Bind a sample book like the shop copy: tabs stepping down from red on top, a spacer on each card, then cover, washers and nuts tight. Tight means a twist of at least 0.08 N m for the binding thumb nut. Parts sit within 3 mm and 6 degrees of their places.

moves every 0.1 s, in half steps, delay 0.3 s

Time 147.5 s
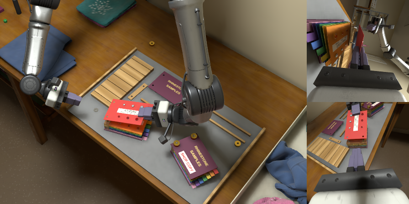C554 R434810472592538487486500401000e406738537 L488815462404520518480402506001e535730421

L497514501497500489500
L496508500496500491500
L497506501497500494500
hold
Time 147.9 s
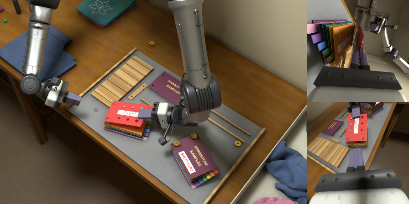C554 R434810472592538487486500401000e406738537 L487819463404523518478403506001e534732423

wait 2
L498500499500500500540
L498500499500500500540
L500500500500500500540
L500500500500500500540
L500500500500500500540
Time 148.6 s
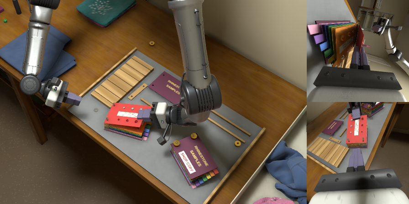C554 R434810472592538487486500401000e406738537 L487820463405527518474404508001e533732423

L500500500500500500535
hold
hold
hold
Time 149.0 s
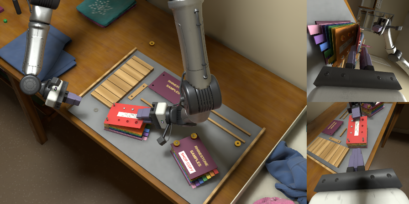C554 R434810472592538487486500401000e406738537 L487820463405527518474404508019e533732422

hold
hold
hold
L515496497498500496500
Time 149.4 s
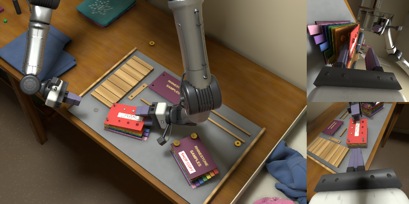C554 R434810472592538487486500401000e406738537 L487820463405527518474404508045e533732422

L531492495494500494500
L544490491492502491500
L548490498489502487500
L546494517483502478500
L542500543474502469491
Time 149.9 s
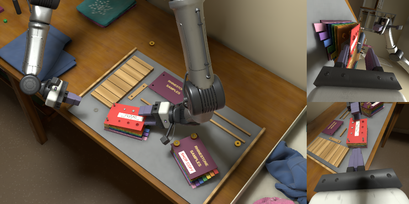C554 R434810472592538487486500401000e406738537 L491819462406530517471405511045e536730421

L532506565468502456500e534492506
L521510579466504448500e523502516
L506512585470506444500e505516524
L496514583474510441500
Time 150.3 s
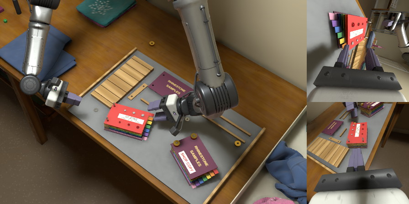C554 R434810472592538487486500401000e406738537 L500818467414550512454415525045e543726418

L484518579479514440500e468536535
L474518577483518437500e440544539
L462516573488522437500
L451514564490528437500
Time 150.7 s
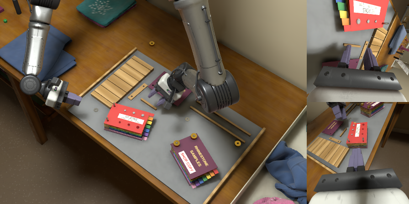C554 R434810472592538487486500401000e406738537 L501820485442582502427447543036e544729423

L448514551494526446500
L449514540495522458500
L460512525496514475500
L471508518498506487500
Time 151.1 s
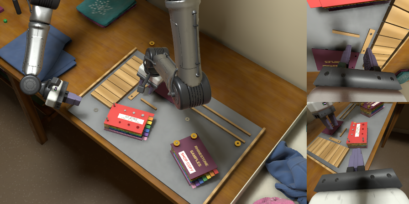C554 R434810472592538487486500401000e407738537 L492824500483599501421486559036e527738431

L486504508
hold
hold
hold
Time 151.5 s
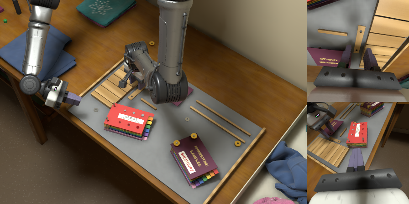C554 R434810472592538487486500401000e407738537 L485826505499600500425500566036e511742438

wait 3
L502506501500500500492
L506512501
L510516503500502500500
L510522503
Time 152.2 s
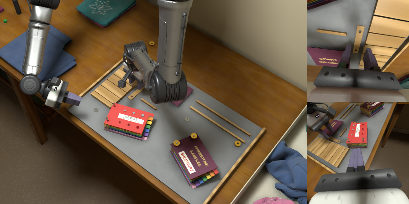C554 R434810472592538487486500401000e407738537 L484826505499600500425500566036e511742438

L505540503
L502552501
L502544501
L502530501
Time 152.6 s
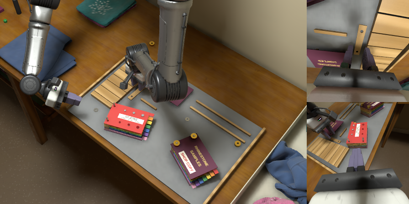C554 R434810472592538487486500401000e407738537 L486830506499600500426500567028e511743440

L501514498
L498504499
hold
L500500500502500501472
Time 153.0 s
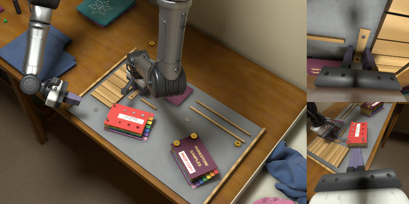C554 R434810472592538487486500401000e406738537 L487839506499600500425500567028e511744445

hold
hold
hold
hold
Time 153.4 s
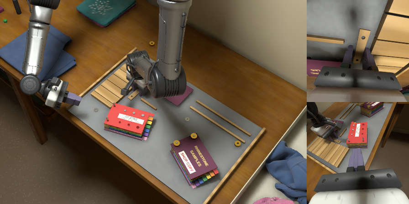C554 R434810472592538487486500401000e407738537 L487839506499600500425499567028e511744445

hold
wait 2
L500480500
L497456498
L488438484500496500500
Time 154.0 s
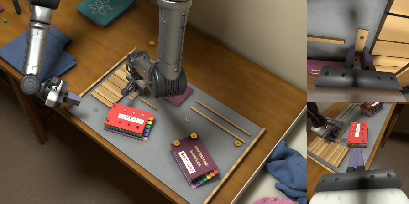C554 R434810472592538487486500401000e407738537 L487839506499600500425499567019e511744445

L476428465498488499500
L455424437498476499500e497470429
L437428413501466498500
L425446399501460498500
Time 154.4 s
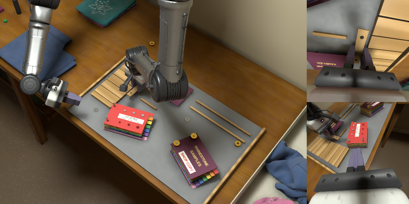C554 R434810472592538487486500401000e407738537 L485829504499600500424499565019e512743440

L424470400500460500500
L431498416500468500500
L441518434500476500500
L465528461499486502500
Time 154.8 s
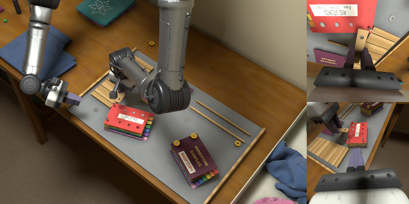C554 R434810472592538487486500401000e406739538 L472816486500600500410500544019e511736425

L486526485
L499516497
hold
hold
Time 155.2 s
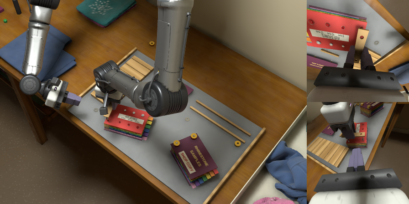C554 R434810472592538487486500401000e406739538 L462819474499600500405499531019e509733421

L500500500
hold
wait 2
L498502499
L498504496
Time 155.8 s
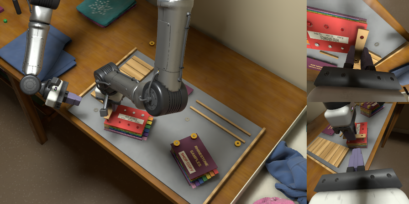C554 R434810472592538487486500401000e406739538 L462821474499600500405499531019e509733422

L498508496
L498512496
L499514497
L500512500
L500508500
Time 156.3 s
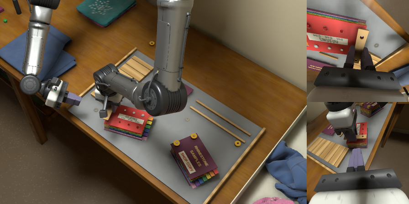C554 R434810472592538487486500401000e406739538 L461822473499600500405499531019e508733422

hold
hold
hold
L501508498
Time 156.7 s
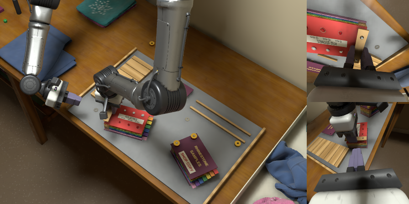C554 R434810472592538487486500401000e406739538 L461824473499600500405499531019e508734423

L501516498
L502518501
L502514501
hold
L500502500
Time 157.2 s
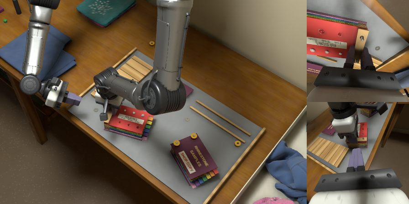C554 R434810472592538487486500401000e406739538 L461826473499600500405499531019e508734424

hold
hold
L500500500500500500515
L500500500500500500510
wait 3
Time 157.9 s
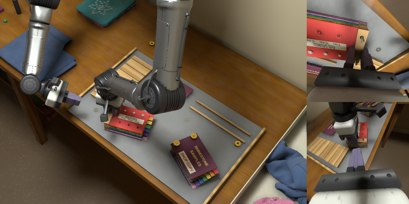C554 R434810472592538487486500401000e406739538 L461828473499600500405499531019e507735424

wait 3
R499500502 L498500503
R494500506 L494500506500502500500 B500502502
R490500510500502500500 L491500508 B500504504
R486500513500504500500 L486500508500502500500 B499507507
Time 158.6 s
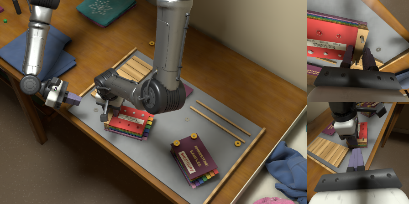C554 R434810472592538487486500401000e406739538 L461828473499600500405499531029e507735424

R484500516500504500500 L481500512500504500500 B498508509
R478500522500504500500 L478500517500504500500 B498510511
R472500525500504500500 L474500522500504500500 B498512512
R468500528500506500500 L469498521500506500500 B498513513
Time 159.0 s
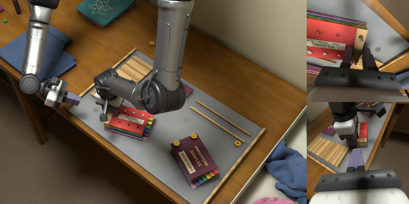C554 R433810472592538487486500401000e406739538 L461828473499600500405499531029e508736425

R470500531500506500500 L469498526500506500500 B498514515
R467500534500506500500 L465500528500506500500 B498515516
R464500535500506500500 L465500528500506500500 B498516516
R466500536500506500500 L465500528500506500500 B498516516
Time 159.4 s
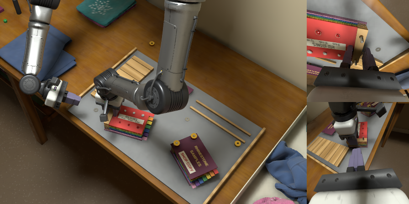C554 R433810472592538487486500401000e406739538 L461828473499600500405499531029e510737426

R466500536500506500500 L467500529500506500500 B498516516
R467500537500506500500 L466500531500506500500 B499516516
R469500533500506500500 L468500528500506500500 B499515516
R470500529500506500500 L470500524500506500500 B499514515
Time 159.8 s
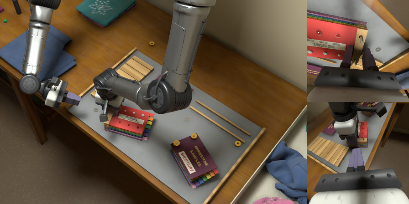C554 R433810472592538487486500401000e407739538 L461828473499600500405499531029e512738427

R473500531500506500500 L476500525500506500500 B499513513
R476500525e484494523 L476500521499506502500 B499512511
R480500523500504500500e486492517 L482500520 B500510510
R484500516e492496514 L485500514500502500500 B500507508
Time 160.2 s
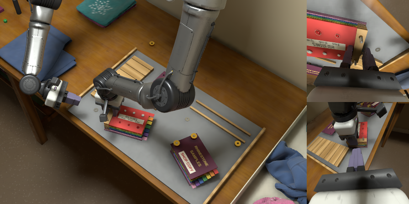C554 R433810472592538487486500401000e408739537 L461828473499600500405499530029e515739429

R489500512500502500500e496498511 L488498509500502500500 B500505506
R494500510501502498500 L492500509 B500503504
hold
hold
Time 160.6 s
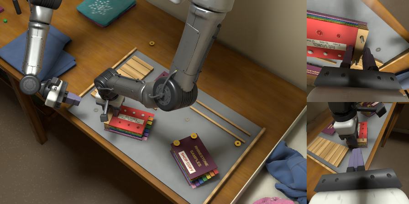C554 R433810472592538487486499401000e408737536 L461828473499600500405499530029e516739431

R500500504500500500520 L499498502
R503502518 L498484499
R509508540497498501500 L501466498500498500500
R516516576491488504500 L509446501500488500500
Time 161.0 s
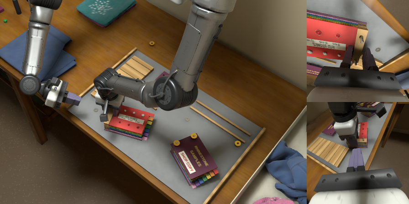C554 R433810472592537487486500401000e408737536 L461828473499600500405499530029e517739431

R522520603484474507500 L520438502500476500500
R526520619475460511500 L540450511500462500500
R529520621469448514500 L560474521501450498491
R534522617466442515500 L578504529501442498500
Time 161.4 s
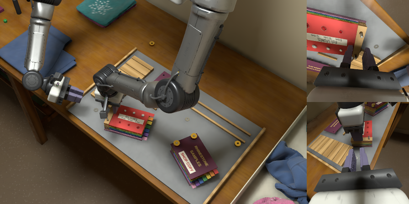C554 R435811480592538489489497401018e408737543 L461821473499600500404499527029e518739428

R535524611463442516500e490484550 L586524531500436500500
R537524604461442515500 L587538534500434500500
R540524602463442516500 L581542535500434500500
R546522592462442517500 L579542539500434500500
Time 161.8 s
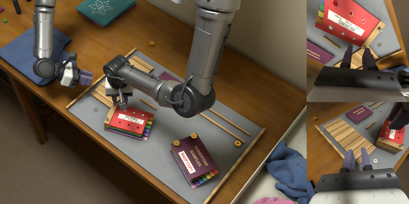C554 R441816506587547512525477406020e407735557 L473815477499600500400499494029e531741427

R555520580462442517500 L577540542500436500500
R562518568463442516500 L566530543500446500500
R571518557465442517500 L552518542500458500500
R578516545462442517500 L535510532500474500500
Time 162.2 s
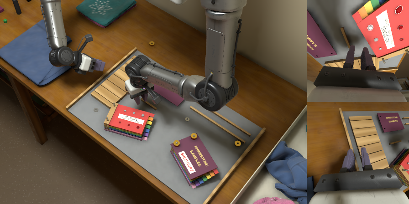C554 R450821527571563530564459435020e406732567 L490823484499600500415499447020e550745438

R584516535462442517500 L524504523500488500500
R588514519462442517500 L510502510
R593512503462442517500
R597508492462440517500 L500500500
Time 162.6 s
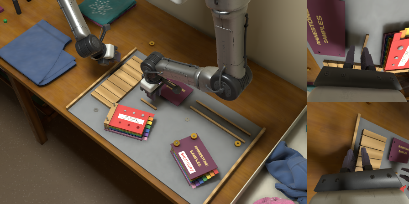C554 R465825540548580536588457480020e410732572 L502828493500600500436500423020e560746448

R599506481462442517500e569536473
R601504473462442517500
R601502466465444517500
R609502459469450514500
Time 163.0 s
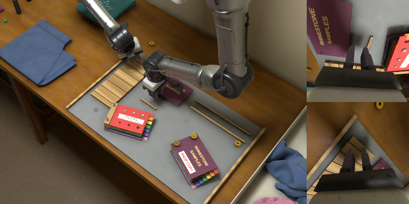C554 R484827542523593527590469531020e422738572 L503828494500600499437499422020e561746449

R615500453474460513500
R608500454484476507500e595520448
R592500461494490503500
R564500473
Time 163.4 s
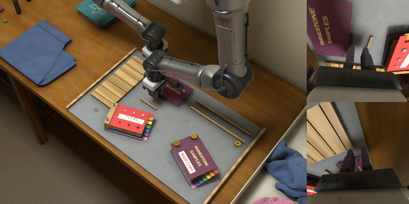C554 R506828535504600508572492569020e439745564 L503828495500600500437500422020e561746449

R544498484
R520498493
hold
hold
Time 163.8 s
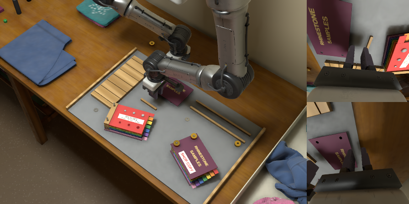C554 R526828526500600500564500577020e457748555 L503828494500600499437499422020e561746449

hold
hold
hold
hold
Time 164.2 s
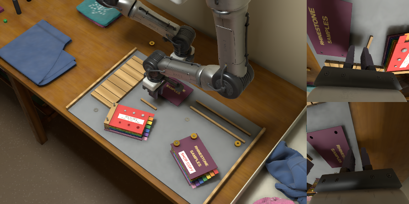C554 R529828525500600500564500577020e460748554 L503828494500600500437499422020e561746449

R500506500 L502506501
R498512499498498499500 L502514501
R498524499 L503522502
R497532501 L502530501
R502536501 L502536501
R502536501 L502534501e483504506
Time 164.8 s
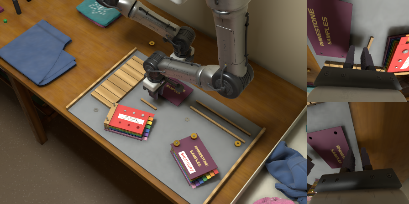C554 R529829525500600500563500577020e460748553 L504829494500600499437499422020e561746450

R498524496 L504522505
R492510493 L506510506
R492500491 L506504510
R491498492 L506502510
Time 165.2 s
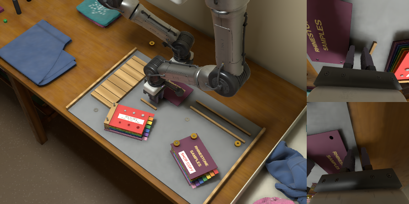C554 R529837525500600500563500578020e464748551 L504836495500600500437500422020e558747452

hold
hold
hold
R494488494 L505488507
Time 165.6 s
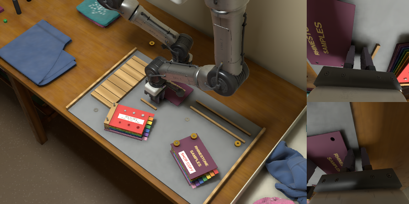C554 R528837524501600500563500578019e463748551 L505838496500600499437499422019e558747452

R495472493 L506474506
R492452491e470502508 L502452504
R486436488497498501500e461502507 L499436497501498498500
R472436477497494501500 L488434484501494498500
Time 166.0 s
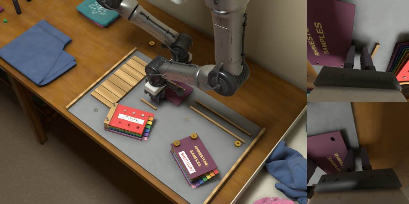C554 R527836524501600500563499578019e462748551 L505836496499600499437499422019e558747452

R461448464497492501500 L479444469503490499500
R441468445499488502500 L467464449503488499500
R429484431499486502500 L459484435503486499500
R421496424497484501500 L452494428503484499500
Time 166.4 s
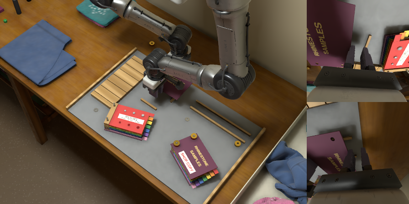C554 R524823522501600500561499579019e455748553 L503824493500600498439499421019e562746448

R422500423497482501500e438496451 L452496428503482499500
R423500421497482501500e439494446 L452498431501482498500
R423498418497484501500 L452500431501482498500
R419498421499484502500 L451502433503482499500
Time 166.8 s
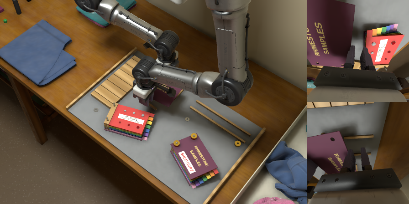C554 R511820510501600500552499586018e444748548 L493820478500600499448499414018e560745442

R419498421499482502500 L451502433503484499500e465496473
R426498425497484501500 L454500436503484499500e464494475
R434500434497486501500 L458500445503486499500e467496481
R452504451497490501500 L470504464503490499500
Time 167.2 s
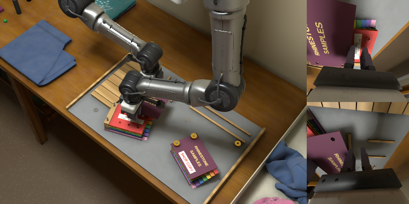C554 R496820495501600501540499592018e432747538 L482820462500600499460498408018e554744436

R467508465497494501500 L481508477503494499500
R483508478 L491508492
R489506487 L497506501
R495502493
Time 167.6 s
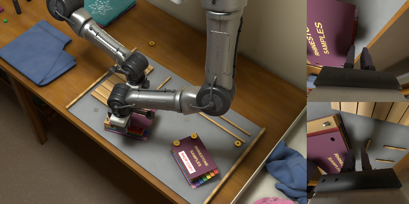C554 R484821484501600501531499595018e424744531 L474821450500600499469499405018e547743431

hold
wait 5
R493500496497500501500 L497500510501500498500
R488500497 L491500511
R479500500 L485502514
